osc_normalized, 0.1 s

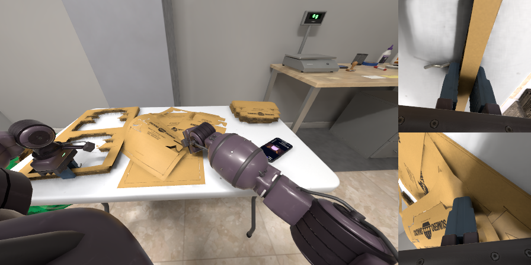R 630 396 17, 20 67 -72, -22 -68 -70, 0. L 237 592 16, 0 0 -100, -63 -78 -1, 18. Camera 332 58 415, 59 54 -60, 68 -74 0

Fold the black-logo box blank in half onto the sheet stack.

[0.000, 0.000, 0.000, 0.000, 0.000, 0.000, 1.00, -0.023, 0.016, -0.006, 0.001, -0.001, -0.026, 0.70]
